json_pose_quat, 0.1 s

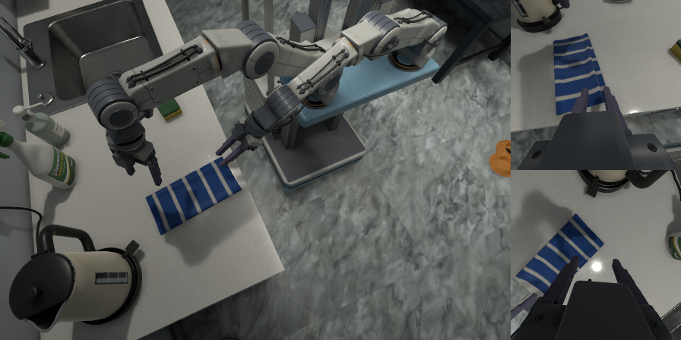R 414 -763 1046, 6 -23 -97, -68 -72 14, 64. L 405 -566 965, -5 -73 -68, -100 7 0, 28. Camera 754 -575 1630, -38 11 -92, 39 92 -5
{"right": {"position": [0.414, -0.763, 1.046], "rotation": [0.100, 0.926, -0.359, 0.069], "gripper": 0.064}, "left": {"position": [0.405, -0.566, 0.965], "rotation": [0.293, 0.624, -0.670, 0.276], "gripper": 0.028}}

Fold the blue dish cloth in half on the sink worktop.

{"left": {"position": [0.398, -0.581, 0.939], "rotation": [0.309, 0.606, -0.679, 0.277]}}
